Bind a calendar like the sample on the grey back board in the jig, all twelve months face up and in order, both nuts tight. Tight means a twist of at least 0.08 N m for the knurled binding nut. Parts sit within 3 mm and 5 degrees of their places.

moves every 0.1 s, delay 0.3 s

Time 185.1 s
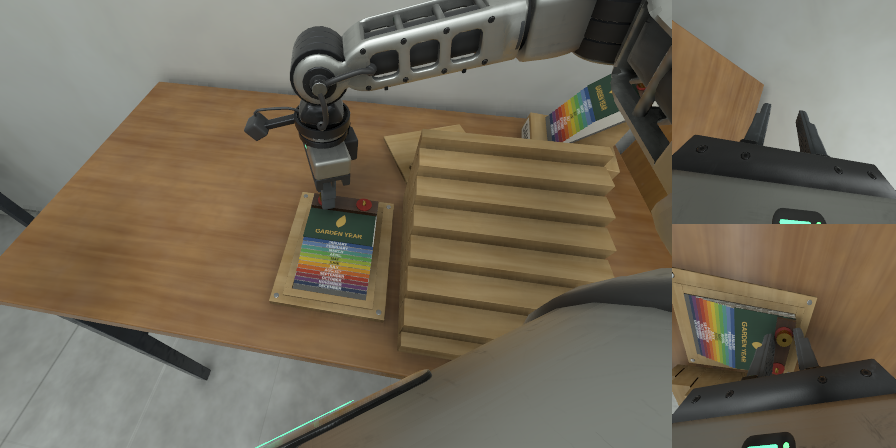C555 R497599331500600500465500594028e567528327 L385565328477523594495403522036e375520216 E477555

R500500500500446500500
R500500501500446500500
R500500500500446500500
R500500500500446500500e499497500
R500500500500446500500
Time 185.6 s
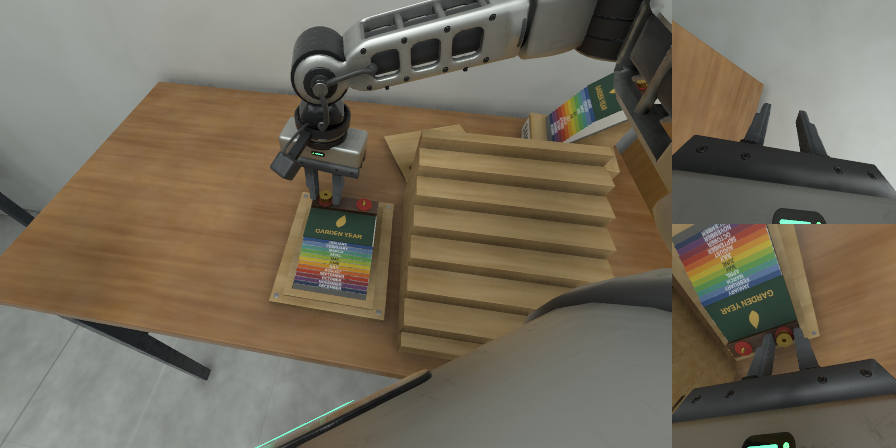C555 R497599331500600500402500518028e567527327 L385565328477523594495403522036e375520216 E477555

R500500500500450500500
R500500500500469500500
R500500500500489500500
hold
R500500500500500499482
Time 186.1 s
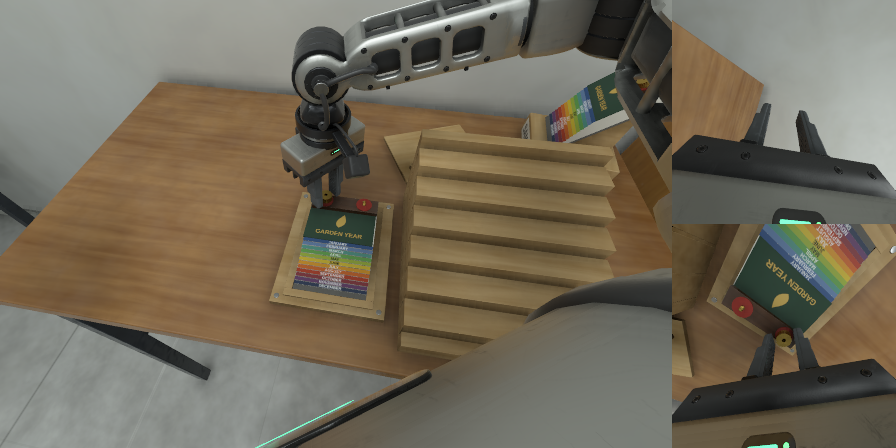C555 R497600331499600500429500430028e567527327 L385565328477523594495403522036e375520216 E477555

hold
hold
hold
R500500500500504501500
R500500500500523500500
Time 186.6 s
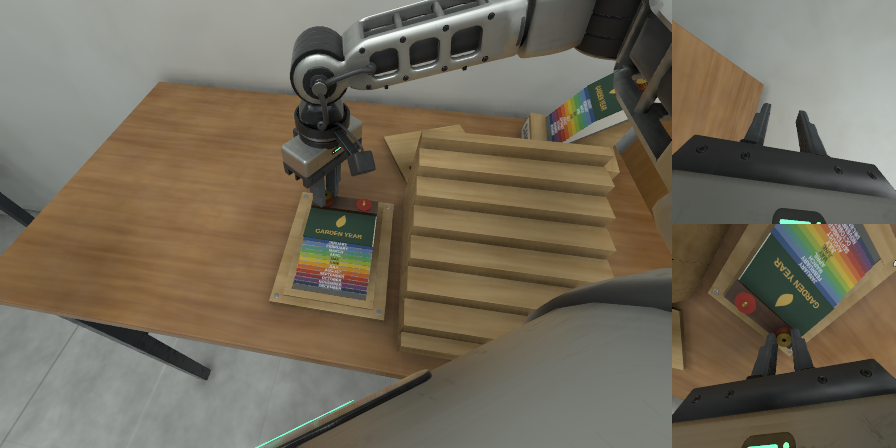C555 R497600331500600500432500427020e567527327 L385565328477523594495403522036e375520216 E477555

R500500500500544500500
R500500500500552500500e499498500
R500500500500554500500
R500500500500554500500
R500500500500554500500
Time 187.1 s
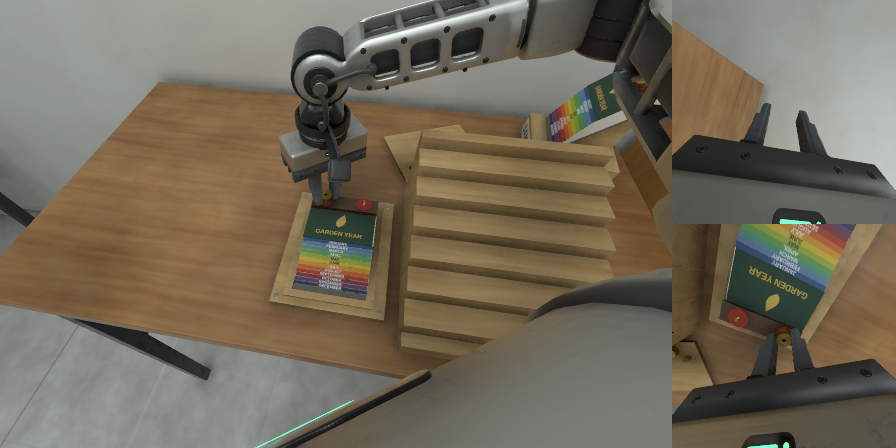C555 R497600331500600500407500464020e567527327 L385565328477523594495403522036e375520216 E477555

R500500500500554500500
R500500500500554500500e499499500
R500500500500554500500
R500500500500554500500
R500500500500554500500
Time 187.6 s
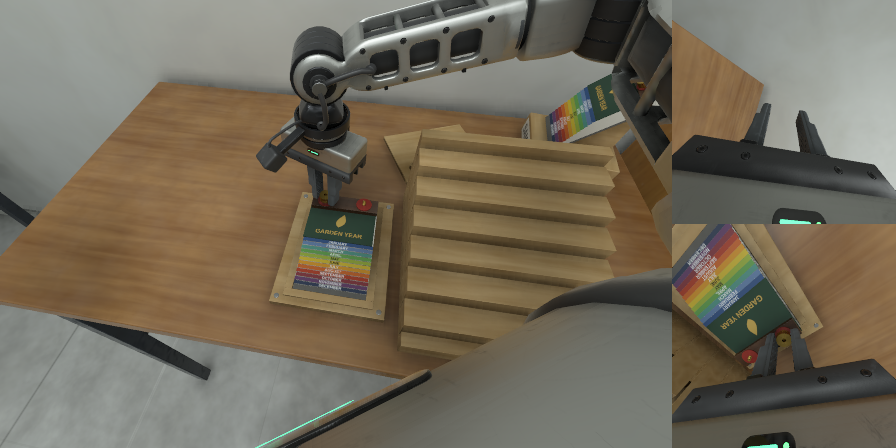C555 R497600331500600500421500561020e567527327 L385565328477523594495403522036e375520216 E477555

R500499500500554500500
R500499500500554500500e500499499
R500500499500554500500
R500499499500554500500
R500499500500554500500
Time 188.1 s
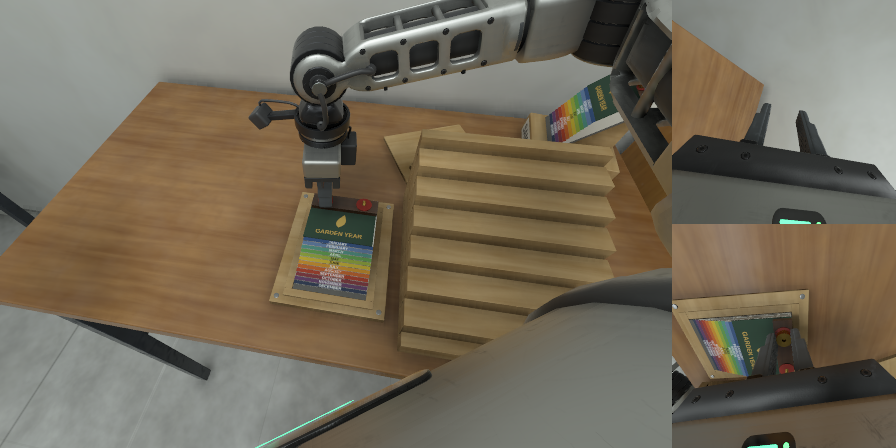C555 R497600331500600500512500599020e567528327 L385565328477523594495403522036e375520216 E477555

R500500500500554500500e500500501
R500500500500555500500
R500500499500555500500
R500500499500554500500
R500500499500554500500e500497501
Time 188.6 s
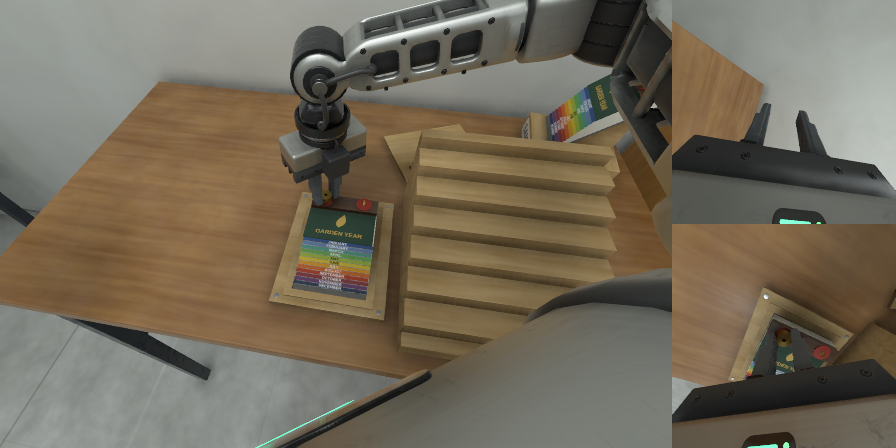C555 R497599331500600500591500540020e567528327 L385565328477523594495403522036e375520216 E477555

R500500499500550500500
R500500499500531500500
hold
hold
R500499499500500500500
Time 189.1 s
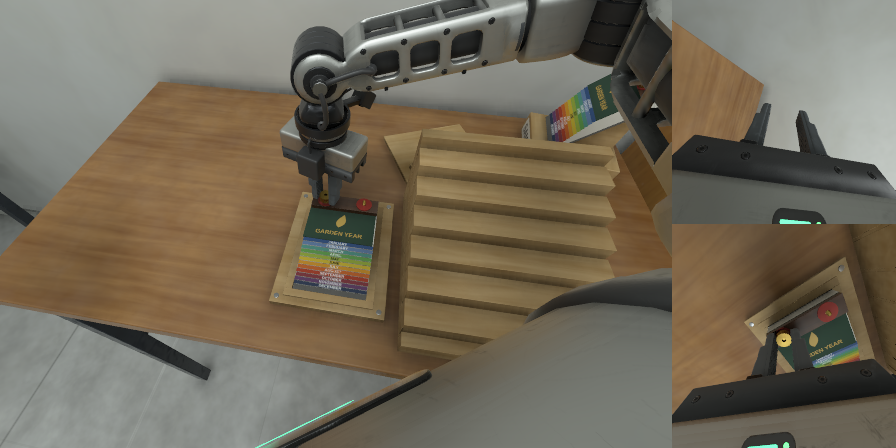C555 R497600331500600500585500448020e567528327 L385565328477523594495403522036e375520216 E477555

hold
R500500499500500500514
R500500499499500500508
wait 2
R500500501500496500500
R500500501500477500500
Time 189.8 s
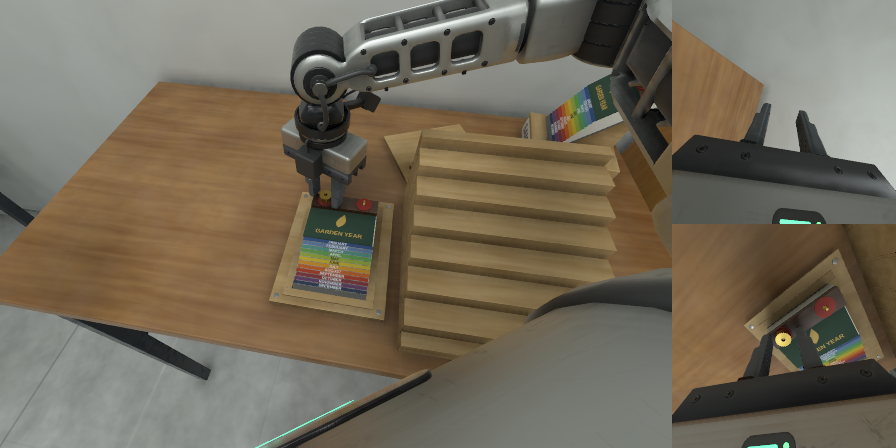C555 R497599331500600500583500444027e567528327 L385565328477523594495403522036e375520216 E477555

R500500500500456500500
R500500500501447500500
R500500500501446500500
R500500500500446500500
R500500500499446500500e499497501
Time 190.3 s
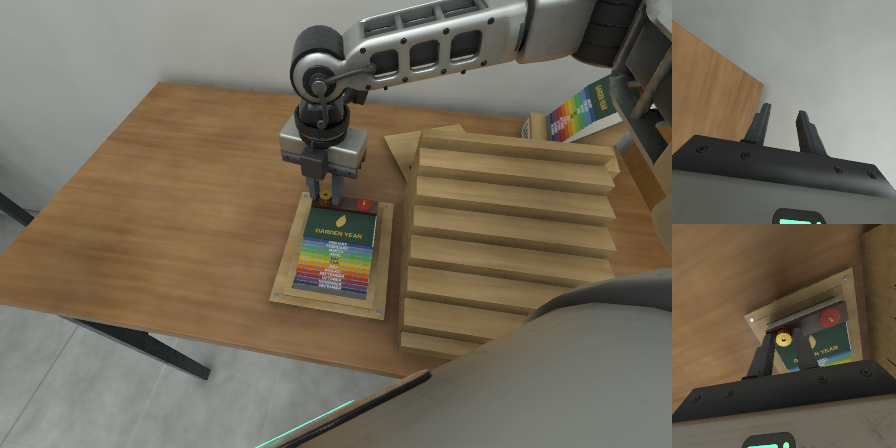C555 R497599331500600499597500476028e567529327 L385565328477523594495403522036e375520216 E477555

R500500500500446500500
R500500500500446500500
R500500500500446500500
R500500500500446500500e500498499
R500500500500446500500
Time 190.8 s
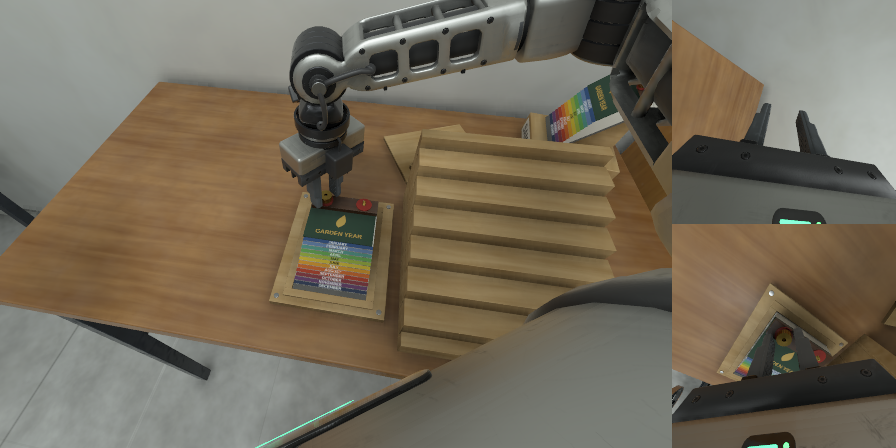C555 R497600331500600500571500571028e567528327 L385565328477523594495403522036e375520216 E477555

R500499500500446500500
R500500500500446500500
R500500500500446500500e499497500
R500500500500446500500
R500500500500446500500
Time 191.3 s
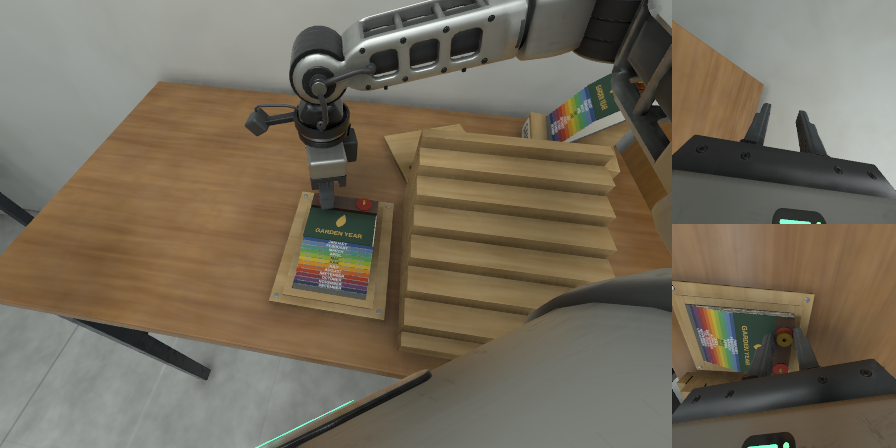C555 R497599331500600500475500597028e567527327 L385565328477523594495403522036e375520216 E477555

R500500500500446500500
R500500501500446500500
R500500500500446500500e498497500
R500500500500446500500
R500500500500446500500
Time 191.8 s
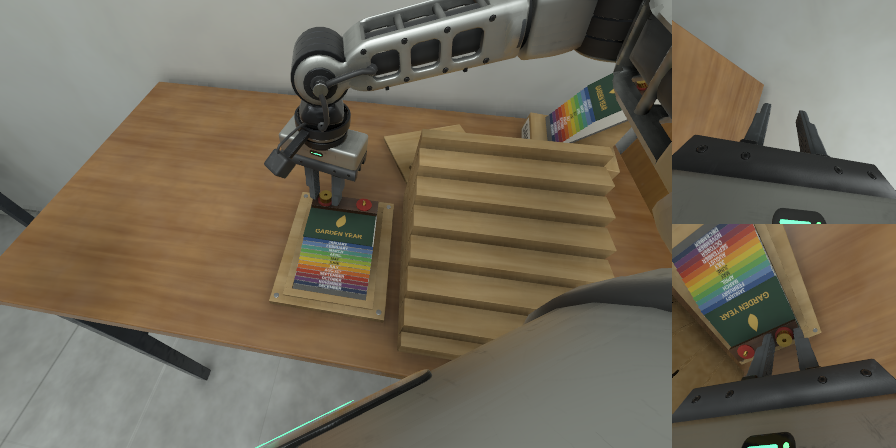C555 R497599331500600501404500528028e567527327 L385565328477523594495403522036e375520216 E477555

R500500500500450499500
R500500500500469499500
R500500500500489500500
hold
R500500500500500500482
